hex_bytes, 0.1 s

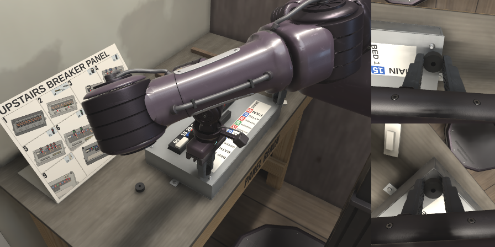R 308 667 907, -1 100 0, 28 0 -96, 25. L 46 652 577, 0 100 0, -59 0 -81, 26. Base. Camera 1572, -1 65 76, 100 1 0

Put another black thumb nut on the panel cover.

800800800800800800FFF82F7EE80A800800800FF3800800800
